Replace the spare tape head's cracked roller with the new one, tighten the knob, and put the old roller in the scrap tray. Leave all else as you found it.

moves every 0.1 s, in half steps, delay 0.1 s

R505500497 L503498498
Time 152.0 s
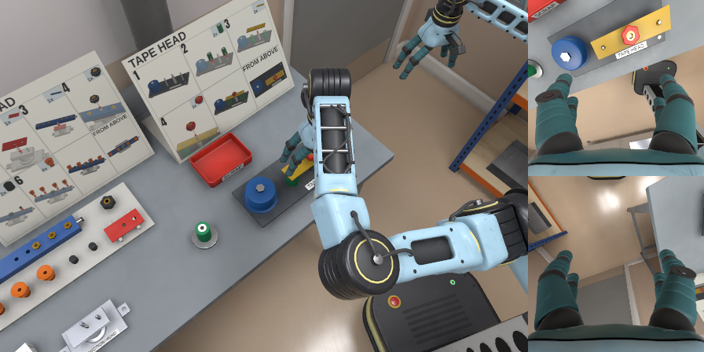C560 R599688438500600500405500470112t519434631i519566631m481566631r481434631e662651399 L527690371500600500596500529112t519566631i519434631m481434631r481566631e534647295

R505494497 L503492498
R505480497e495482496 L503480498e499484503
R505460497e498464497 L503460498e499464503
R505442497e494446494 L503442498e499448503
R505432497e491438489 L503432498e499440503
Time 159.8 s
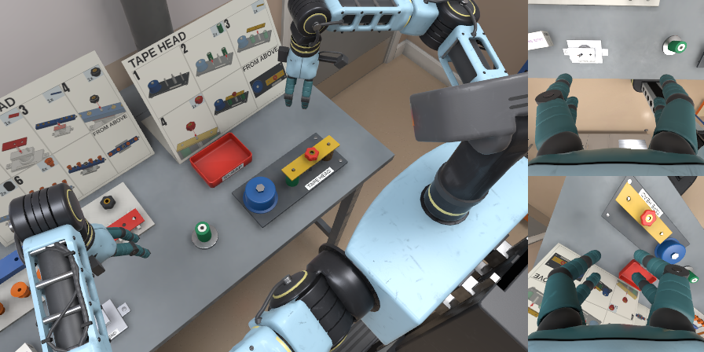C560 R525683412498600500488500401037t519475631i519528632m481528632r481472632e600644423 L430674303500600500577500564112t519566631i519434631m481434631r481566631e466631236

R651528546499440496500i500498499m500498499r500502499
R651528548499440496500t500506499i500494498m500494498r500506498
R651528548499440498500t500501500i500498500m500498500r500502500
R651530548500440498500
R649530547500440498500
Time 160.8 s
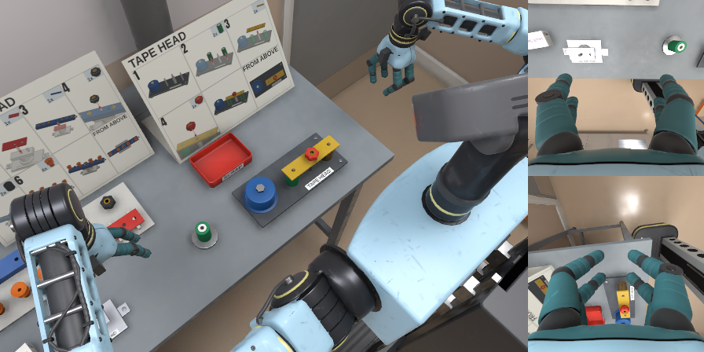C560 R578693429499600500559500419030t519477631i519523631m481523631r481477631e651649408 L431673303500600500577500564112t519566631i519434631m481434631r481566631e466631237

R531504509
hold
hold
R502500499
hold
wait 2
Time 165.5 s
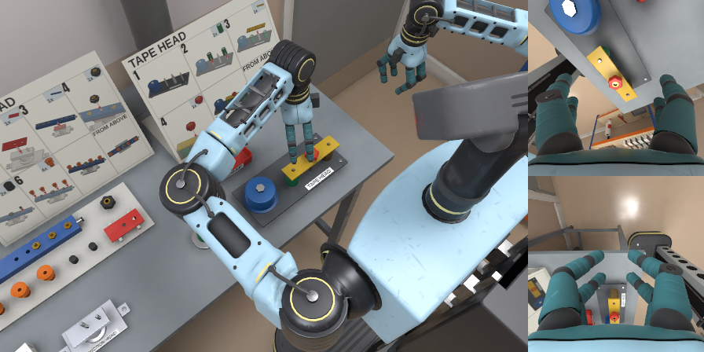C560 R582694430500600500563500423030t519477631i519523631m481523631r481477631e654649405 L521694390509600498506501600112t519566631i519434631m481434631r481566631e471655332

L534500502505552514500e527480523
L523500499502534509500
L513500499501518504500
hold
hold
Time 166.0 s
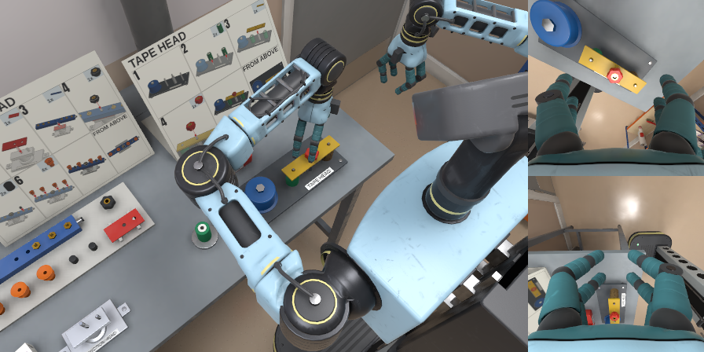C560 R582694430500600500563500423030t519477631i519523631m481523631r481477631e653649405 L527694390500600500535500594112t519566631i519434631m481434631r481566631e475652335

hold
hold
hold
L499498496
L499498494
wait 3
L501516494t500497500i500504500m500504500r500496500
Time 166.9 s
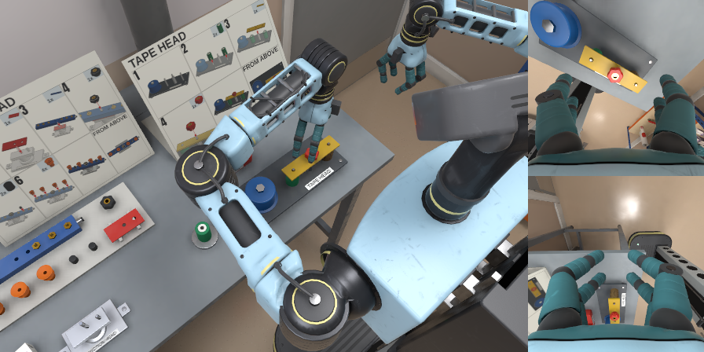C560 R582694430500600500563500423030t519477631i519523631m481523631r481477631e653649405 L527694390500600500535500594112t519566631i519434631m481434631r481566631e475652335

L504534493502502500500t500488500i500512500m500512500r500488500
L506558491t500488500i500512500m500512500r500488500
L508572492t500489500i500511500m500511500r500489500
L506574491t500489500i500511500m500511500r500489500
L506568493t500489500i500511500m500511500r500489500
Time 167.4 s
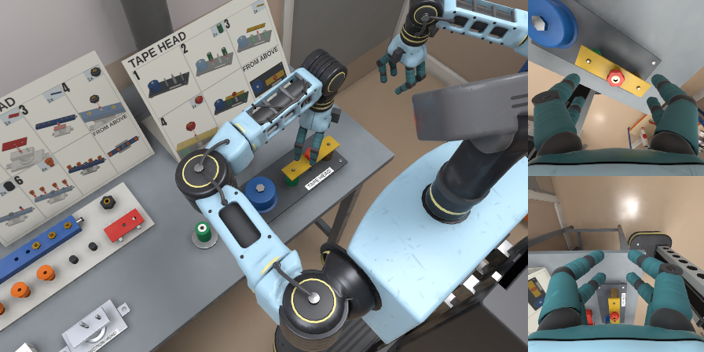C560 R582694430500600500563500423030t519477631i519523631m481523631r481477631e653649405 L527703389500600500536500593090t519553631i519447631m481447631r481553631e475657334

L503560495t500489500i500511500m500511500r500489500
L501550496t500489500i500511500m500511500r500489500
L499534496t500489500i500511500m500511500r500489500
Lt500488500i500511500m500511500r500489500
Lt500488500i500512500m500512500r500488500
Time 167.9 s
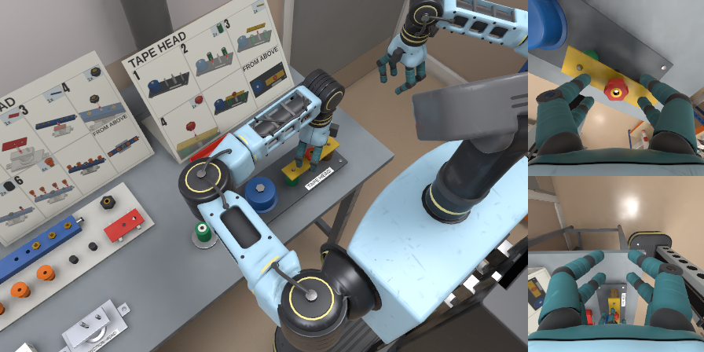C560 R582694430500600500563500423030t519477631i519523631m481523631r481477631e653649405 L528713389500600500536500593057t519536631i519462631m481462631r481538631e475661334

Lt500489500i500512500m500512500r500488500
L500500498t500494500i500507500m500507500r500493500
Lt500496500i500506500m500506500r500494500
Lt500497499i500504499m500504499r500496499
Lt500494500i500506500m500506500r500494500
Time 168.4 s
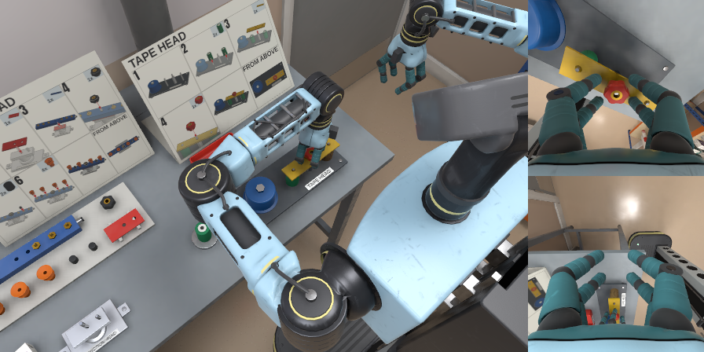C560 R582694430500600500563500423030t519477631i519523631m481523631r481477631e653649405 L528714389500600500536500593033t519524631i519474632m481474632r481526632e475662334

Lt500489500i500513500m500513500r500487500
Lt500495499i500508498m500508498r500492498
Lt500496500i500504500m500504500r500496500
Lt500498499i500503499m500503499r500497499
Lt500493498i500509497m500509497r500491497
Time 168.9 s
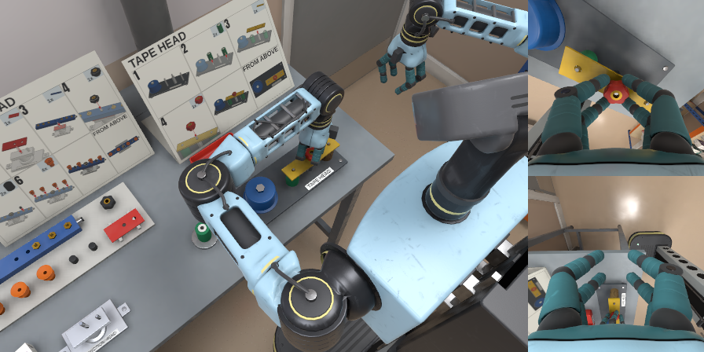C560 R582694430500600500563500423030t519477631i519523631m481523631r481477631e653649405 L528714389500600500536500593015t519515631i519484631m481484631r481516631e475662334

Lt500497500i500504500m500504500r500496500
Lt500498500i500504499m500504499r500496499
Lt500495498i500508497m500509497r500491497
L499498498500492500500t500493497i500510496m500511495r500489495
L499498498500454500500t500494497i500509496m500509496r500490496
L499498498500410500500t500494498i500509497m500510496r500490496
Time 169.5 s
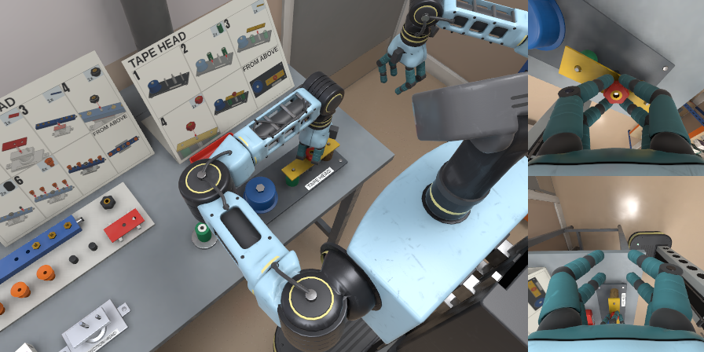C560 R582694430500600500563500423030t519477631i519523631m481523631r481477631e653649405 L528714389500600500534500594004t519510630i519490629m481489630r481511630e475662334

L500498498500374500500i500508497e504506501
L500498498500356500500t500494498i500509496m500510496r500490496
L499498498500348500500i500510495m500512495r500489495
L499498498500346500500t500493497i500511495r500488495
L499496498500346500500
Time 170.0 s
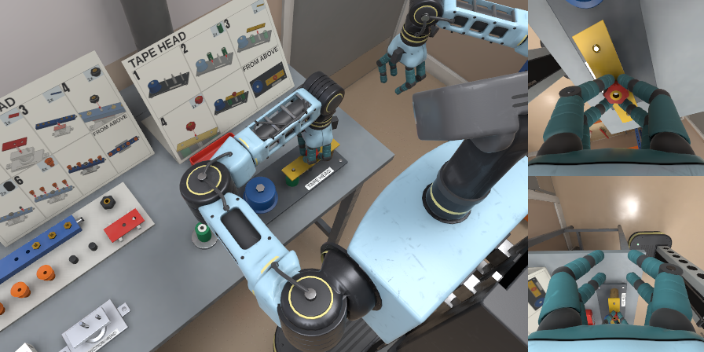C560 R582694430500600500564500423030t519477631i519523631m481523631r481477631e653649405 L528714389500600500453500588003t519509629i519491629m481489630r481511630e475664333

L499496498500346500500t499494498i500510496r500489496
L499496498500346500500t499495498i500509496r500490496e506512501
L500498498500346500500m500510496r500491496
L500498498500346500500t499496499i500508497m500509497r500492497
L500498498500344500500t500497499i500507497m500508497r500493497
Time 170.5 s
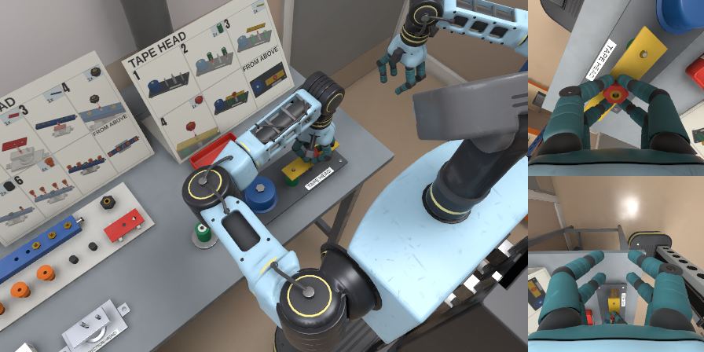C560 R582694430500600500563500423030t519477631i519523631m481523631r481477631e653649405 L528714389500600500400500505002t519509629i519490630m481489630r481510630e476667333

L500498498500344500500i500506498m500507498r500494498
L500498498500344500500t500498499i500505498m500506498r500495498
L499498498500346500500i500504498m500505498r500496498e506514499
L499498498500346500500t499499499i500503498m500504498r500496498e501498502
L499498498500346500500t499499500i500502499r500497499
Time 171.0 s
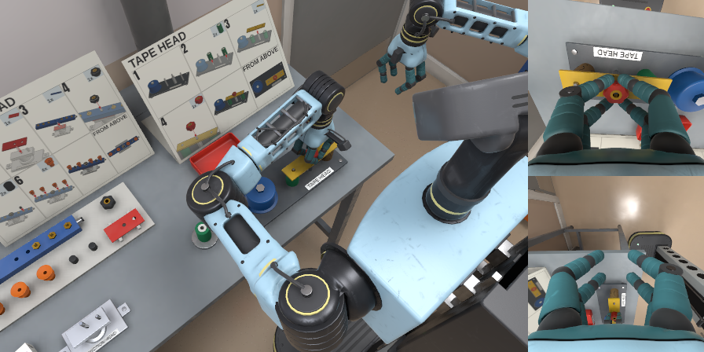C560 R582694430500600500563500423030t519477631i519523631m481523631r481477631e653649405 L528714389500600500445500417003t519510630i519490630m481489630r481511630e478671333

L499498498500346500500i500503499
L499498498500346500500t499496499i500506498m500507497r500493497e500494502
L499498498500346500500
L499498498500346500500i500505498e500496502
L500496498500346500500t500497499i500503499m500505498r500495498
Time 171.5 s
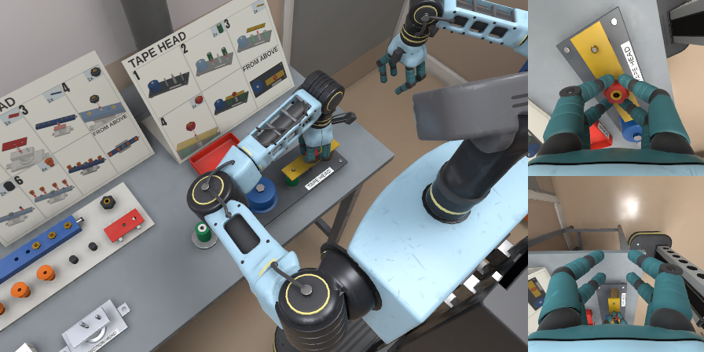C560 R582694430500600500563500423030t519477631i519523631m481523631r481477631e653649405 L528714389500600499543499410003t519510630i519491630m481489630r481511630e478671333

L500496498500346500500e500494502
L501496496500346502500t500498499i500502499m500504499r500496499
L501496496500346502500
L500498498500352502500m500503499r500496499e506512499
L500498498502390500500t499499499i500502499
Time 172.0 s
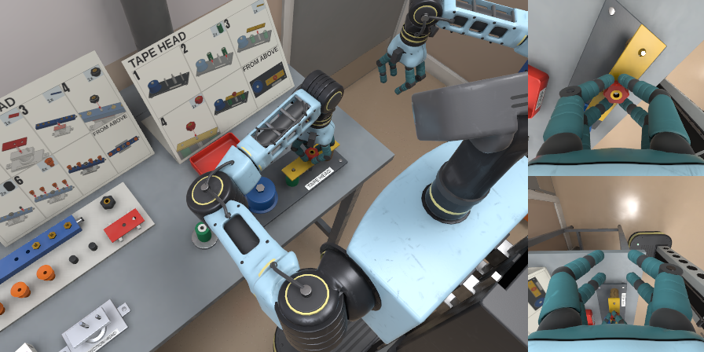C560 R582694430500600500563500423030t519477631i519523631m481523631r481477631e653649405 L528713389500600499599500490004t519510630i519490630m481489630r481511630e478672333

Lt499499500r500497499
L500498498500472500500
hold
Li500502500m500503499r500498499
hold
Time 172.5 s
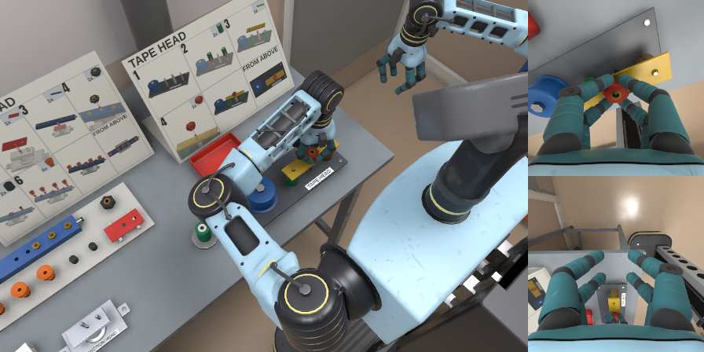C560 R582694430500600500563500423030t519477631i519523631m481523631r481477631e653649405 L528713389500600499596500528004t519510630i519490630m481488630r481511631e478673333

Li500501499m500502499
L500498498502504500500t500499500i500501500m500501500r500499500
L500498498502506500500t500501500i500499500m500499500r500501500
L499498498500512500500t500504500i500497500m500497500r500503500
L499498498500522500500t500506500i500495500m500495500r500506500
L499498498500558500500t500511500i500490500m500490500r500510500
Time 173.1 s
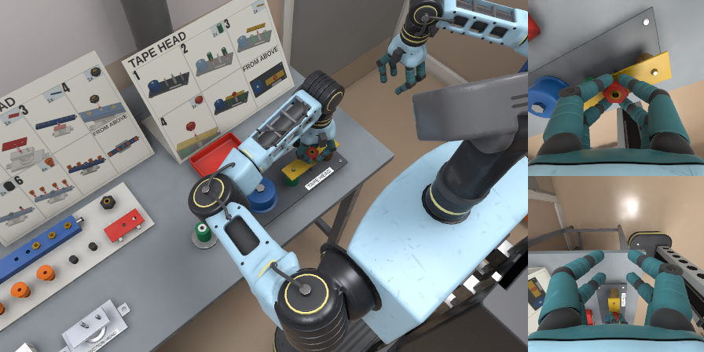C560 R582694430500600500563500423030t519477631i519523631m481523631r481477631e653649405 L528713389500600500597500524008t519512630i519488630m481486631r481513631e478672333

L500498498500598500500i500489500m500490500r500510500
L501500496500632500500t500505500i500494500r500506500
L501500496500650500500m500499500r500502500e493474504
L499498496500658500500
L499498496500662498500
